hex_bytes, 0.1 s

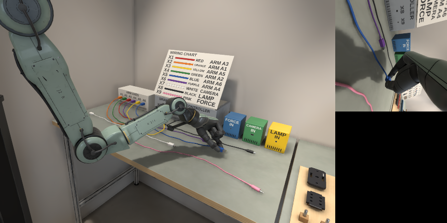R 237 446 777, 56 71 -43, 61 0 79, 3, tips 20 40 149, 22 70 151, 8 54 76, -13 50 68. Base. Camera 493, 2 36 93, 100 -4 0

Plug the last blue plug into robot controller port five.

7928216EE733801729FFF8058157F6800800800800800800800800800800800800
